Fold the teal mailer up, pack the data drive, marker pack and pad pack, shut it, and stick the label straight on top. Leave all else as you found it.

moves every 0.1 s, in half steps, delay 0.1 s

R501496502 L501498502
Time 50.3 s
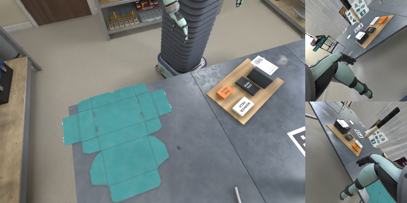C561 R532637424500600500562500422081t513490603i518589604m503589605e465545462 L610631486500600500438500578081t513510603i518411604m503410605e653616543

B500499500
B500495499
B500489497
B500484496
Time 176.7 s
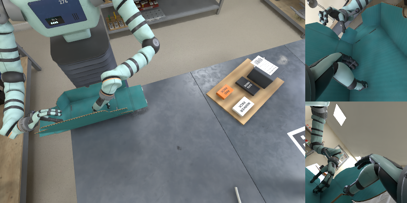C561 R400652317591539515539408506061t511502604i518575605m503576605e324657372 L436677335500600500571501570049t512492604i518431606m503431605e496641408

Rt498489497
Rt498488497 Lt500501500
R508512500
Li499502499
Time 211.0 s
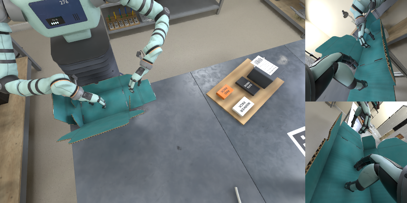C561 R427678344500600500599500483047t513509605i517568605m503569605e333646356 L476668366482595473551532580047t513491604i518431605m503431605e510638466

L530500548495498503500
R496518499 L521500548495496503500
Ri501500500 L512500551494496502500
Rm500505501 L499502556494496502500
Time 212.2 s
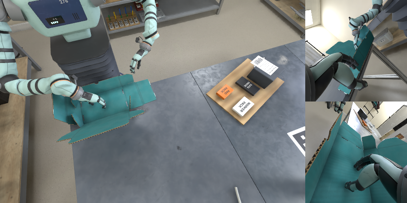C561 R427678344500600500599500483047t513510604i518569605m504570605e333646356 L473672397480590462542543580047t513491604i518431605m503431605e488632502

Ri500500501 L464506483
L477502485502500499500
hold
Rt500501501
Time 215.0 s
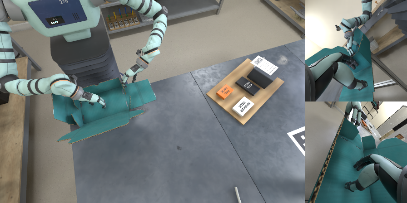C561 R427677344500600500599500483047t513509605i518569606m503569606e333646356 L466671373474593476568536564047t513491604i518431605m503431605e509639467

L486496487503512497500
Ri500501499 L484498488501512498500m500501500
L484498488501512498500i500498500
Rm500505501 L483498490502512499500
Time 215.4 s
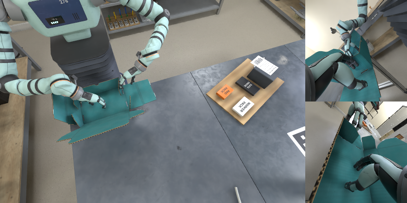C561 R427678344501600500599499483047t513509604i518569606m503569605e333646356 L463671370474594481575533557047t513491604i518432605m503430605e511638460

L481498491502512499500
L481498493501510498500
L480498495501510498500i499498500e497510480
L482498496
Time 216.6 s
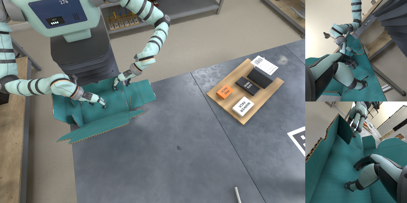C561 R427677344500600500599500483047t513509605i518569606m503569605e333646356 L457671368473595485582531548048t513491604i518430605m503431605e511640452

Ri500500499 L499498498i501500500
Rt500501500
hold
Rt501501499
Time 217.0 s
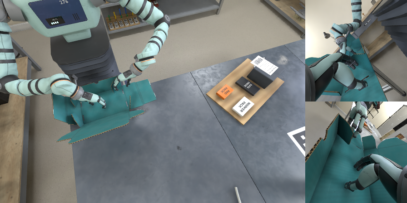C561 R427677344500600500599500484047t513509605i518569605m503569605e333646355 L457671368473595485582531548048t513491604i518430605m503431605e511640452

L502498501500498500500t500503500i500497500m500497500
L518496505497494503500t500508500i500491500m500492500
R496516499i500500501 L536492511495490505500t500509500i499488500m500491500
Rm500505502 L546492517496488507500i499489500
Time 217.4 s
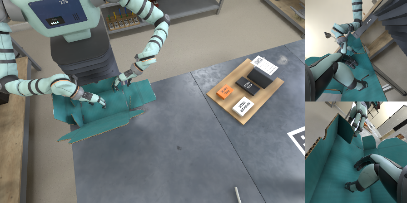C561 R427678344500600500599500484047t513509604i518569605m503569605e333646356 L459671368472595484581532550053t513493605i518427605m503428605e511640454

Rt501502501i500500501 L546494519494486508500i499493499
L543496520493486506500i500498500
L539498523494486508500i500503500
L536500527492486510500i500505500
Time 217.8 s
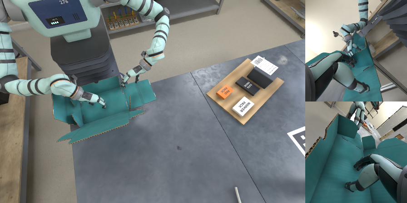C561 R427678344501600500599499484047t513510604i518569606m503569605e332646356 L469669372469592476573539556068t513500605i517417605m503422605e510638465

L537500529489486511500
L537500531489486511500
L536500534489486511500
Ri499501499 L536502534489486511500
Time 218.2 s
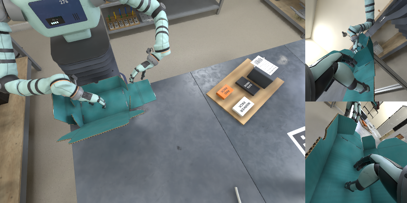C561 R427677344500600500599500484047t513510605i518569606m503569605e333646356 L478669379464587466563550560066t513500604i517422605m503422605e505639477

L536504534487486512500
L537506536487486514500
L535508538487486512500
Ri501499500 L536516540485486512500
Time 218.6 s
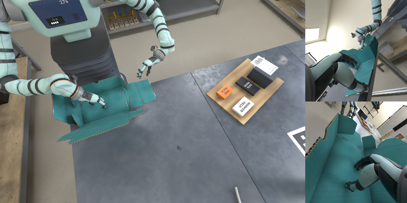C561 R427678344500600500599500484047t513510605i517570605m503569605e333646356 L486670386460579453551561560066t513500604i517422605m503422605e495641487

L534526543485488512500
L526532536484488510500
L519536526484488510500
L512544515486490510500e460536482
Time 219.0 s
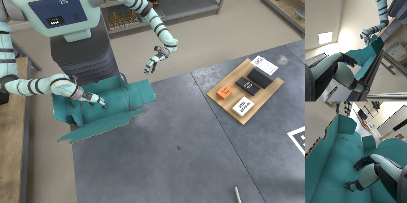C561 R427678344500600499599500484047t513510605i518569605m503570605e333646355 L493674394459570441540571557066t513500604i517422605m503422605e485645492

Rm500504501 L506550507488494509500e458544468
Rt501501500 L502552501488494508500e457546458
L499552498489494507500
R498518501 L496546493493496504500e475530459
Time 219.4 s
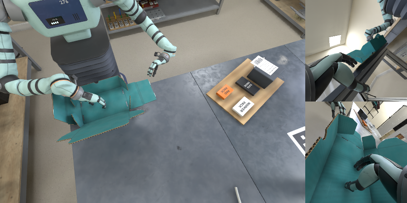C561 R427678344500600499599500484047t513510605i518569605m504570605e333646355 L496686398459558430529582550066t513500604i517422605m503422605e475654485

L490536486497498503500e475528459
Rt500501500 L483528474499500502500
Ri500501501 L478522465
L486510477500500500500
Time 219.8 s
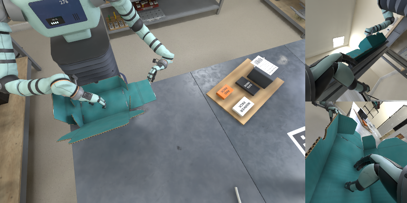C561 R427678344500600499599500483047t513509604i518569605m504570605e333646355 L494695394458553426526585546066t513500604i517422605m503422605e471660476

L496502493
L499498498
hold
L499498498
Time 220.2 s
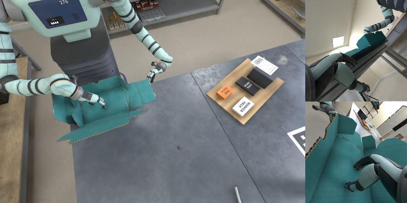C561 R427678344500600500599500483047t513510604i518569605m503570605e333646356 L492696391458553426526585546066t513500604i517422605m503422605e470661474

Ri499501500 L495496489
L491492482
Rm500503502 L492488486502500499500
Rt501501501 L495486491502502499500
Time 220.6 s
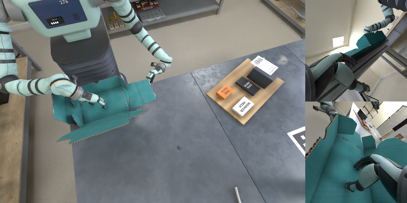C561 R427678344500600500599500483047t512510604i518569605m503570605e333646356 L491696389458553426526585546066t513500604i517422605m503422605e469662473

Ri500502500 L501480496502504501500
L503472497504504501500m501500500
L502468499504504501500
Ri500499500 L499464498504506501500
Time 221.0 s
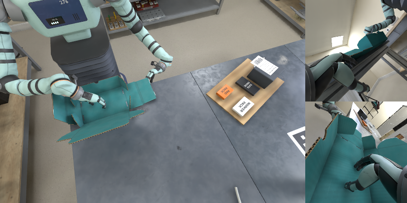C561 R427677344500600499599500483048t513509605i517570605m503569605e333646355 L491692388456555429526584548066t513500604i517422605m503422605e471661475

Rm500504501 L499464498504506501500
L499464498504504501500m500499500
L499464496504504501500
L498464492506506500500
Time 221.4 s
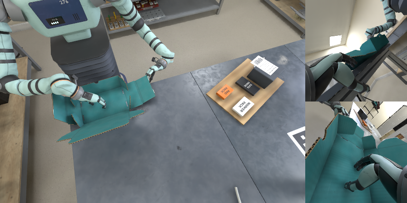C561 R427677344500600499599500483047t513509605i517569605m503569605e333646355 L491684388453557432528582550066t513500604i517422605m504422605e473659478

L495464491507506502500
Rt501501500 L496466493506506500500
L494468493506504500500
Ri501499500 L492468494506504500500
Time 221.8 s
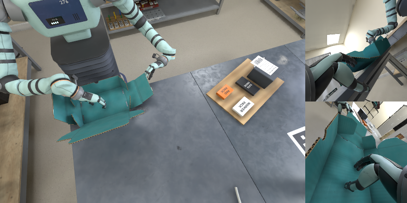C561 R427678344500600500599500483047t513509605i517570605m503569605e333646355 L490677386450560438530579553066t513500604i517422605m504422605e477657480

Rt501502500 L490470494506504500500
L490474492506502500500m499498499
L488474493506502500500
Rm500505502 L488474495506502500500i501499500
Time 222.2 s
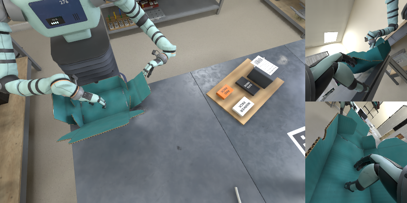C561 R427678344500600499599500483048t513509605i518569605m504569605e333646355 L488671385448563442531577556066t513500604i517422605m504421605e480655481

L488476493504502501500m500499500
L488480493504502501500m500500501
L493486496m501501501
Rm499505501
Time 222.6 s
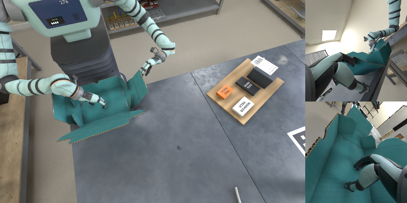C561 R427678344500600499599500483048t513509604i518569605m504569605e333646355 L486666384447566446532574559067t513500604i518422605m503420605e483653482

Ri500499500
hold
Rt501502500 Li500498500
Ri500498500 L493492498502502499500
L488484495504502501500
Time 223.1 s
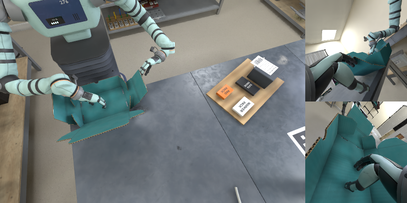C561 R427678344500600500599500484047t513509604i518569605m503569605e333646355 L486666384447566446531574559066t513500604i518422605m504421605e483653482

L486482493505502503500
Rm500505502 L483482492504502501500
Rt501503500 L481482493504502501500
L481482493507502502500
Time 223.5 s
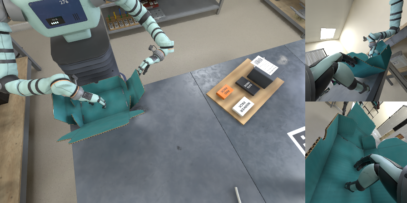C561 R427678344500600500599500484048t513509604i518569605m503569605e333646355 L483663383446567449532572561066t513500604i518422605m504421605e485652482

Ri499498500 L481480493507502502500
L481480491506502500500
L478482489507502502500
L477482490507500502500
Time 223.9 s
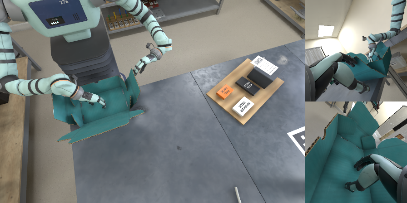C561 R427678344500600499599500483047t512509604i518569605m503569605e333646356 L479659381445569453532569565066t513500604i518422605m504421605e487650482

L477484490507500502500
L475484490507500502500
L475484490507500502500i500498500
Rt501503501 L474484488507498502500
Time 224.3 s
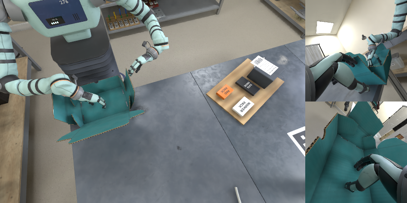C561 R427678344500600499599500484047t512509604i517569605m503569605e333646356 L473656379443570457531566568066t513500604i518422605m504421605e489649482

Ri500499501 L472486489507498502500
L475490490507500502500
Ri501499500 L475492490506500500500
Rt501503500 L475492490504498501500
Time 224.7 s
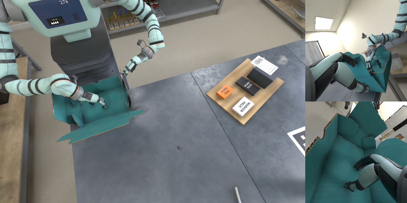C561 R427677344500600499599500483047t513510605i517569606m503569605e333646355 L468653377442572461529563572067t513500604i518421606m504421605e492649480

L475494492504498501500
Rm500505501 L477492492504500501500i500500499
L478494489504500501500
R498516499 L478494489504500501500
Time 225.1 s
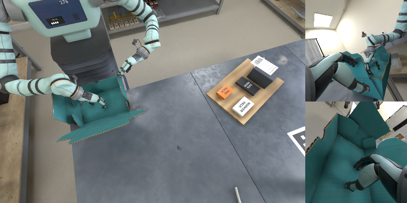C561 R427677344500600499599500483047t513510605i518568605m503569605e333646355 L462652376442573463528560575067t513500604i517421605m504421605e493649478

Ri500501500 L477496492504500501500
L479498493504498501500
Rt501503500 L486498495i501498500
hold
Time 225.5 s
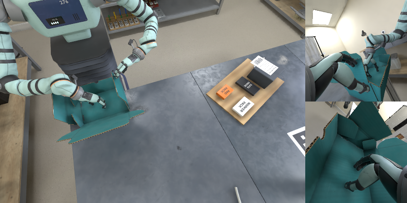C561 R427678344500600500599500484047t513510605i518568605m504569605e333646355 L458652374442574465527558577066t513500604i517422605m504421605e494649476

hold
R498516501m500504502
Ri499501500 Li501499501
hold
Rm500504501
Ri500501500
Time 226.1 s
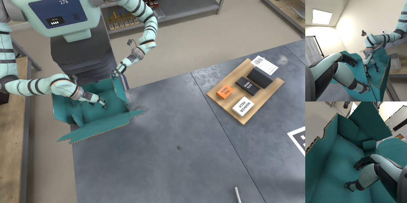C561 R427678344500600499599500484047t513510605i517569605m504569605e333646355 L457652374442574465527558577066t513500604i518421606m504421605e494649476

hold
L493500498501502498500i500499499
L488500495505504495500e505502486
Rt500502500 L486502493504504493500
L485502492504504493500
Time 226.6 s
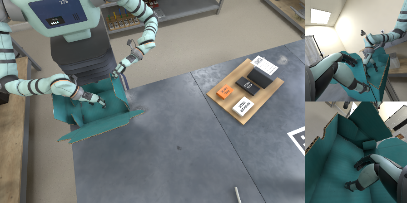C561 R427678344500600499599500484047t513510605i517569605m504570605e333646355 L457652373443575466528557577067t513500604i518421605m504421605e494650474

Rm499503502 L485502492506504492500
L486504493506504492500i500501500
L488506493507504494500
L487506491507504494500i500501500
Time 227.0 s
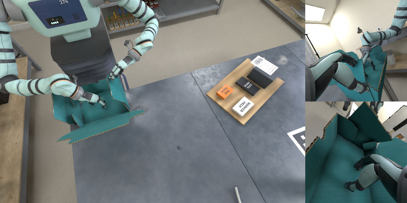C561 R427678344500600499599500483047t513509604i517569605m503569605e333646356 L453653372447579471534552579067t513500604i518421605m504421605e497649470

L490506492506506492500
Ri501501500 L490506494507506494500
L490506494505504495500i499501501
L490506494505504495500
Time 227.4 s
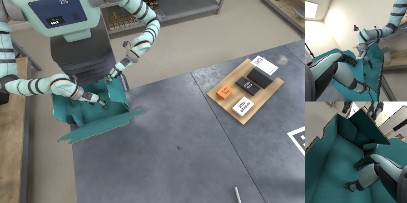C561 R427678344500600499599500484047t513509604i518569605m503569605e333646356 L451655370449583477539546579067t513500604i518421605m504421605e499649466

Ri500499500m500504501
Rt501503500 Lm499500500
hold
hold
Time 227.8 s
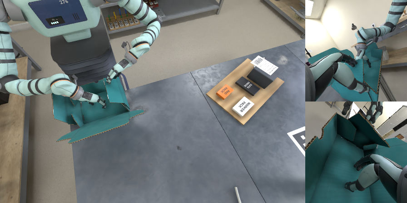C561 R427678344500600499599500484048t513509604i518570605m503569605e333646356 L450656370450584479542544580066t513500604i517421606m504421605e500649464

Ri499499500
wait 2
L507494504498498501500t500506500i501494500m500494500
Ri499498500 L515490510497496503500i501493499m500493500
L518490514495494503500i500493499
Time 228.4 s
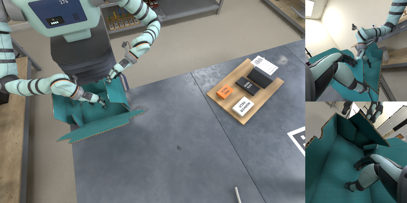C561 R427678344500600500599500484048t513509604i518570605m503569605e333646356 L451655370450584479541545579069t513501605i517420606m503420605e500648465

L520490513492494502500i500496499m500498500
L522490513492494502500
Ri500498500 L524492512495496503500m500501500
Rm501503502 L528494513495496503500i500501500
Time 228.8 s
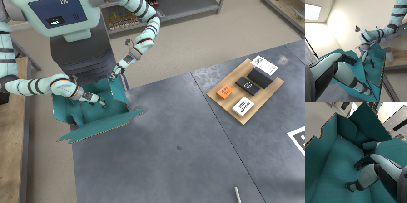C561 R427678344500600500599500484047t513509604i517569605m503569605e333646356 L456653373449582472536550579080t513506604i518413605m503415605e499647472

L530498513494494502500
L530500513494494500500i500502500
R496518501 L528502513492494500500e479504529
L528504513493492498500i501501500
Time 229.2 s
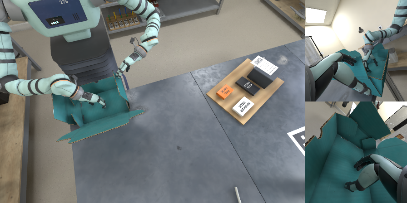C561 R427678344500600500599500483047t513509604i518569605m504569605e333646356 L462652376449579467533553578079t513506604i518414605m503415605e497645478

L526504512495492497500i501501500
Rm500503502 L524504512495492497500
R496516501 L522506511497490497500
L519508509498490499500
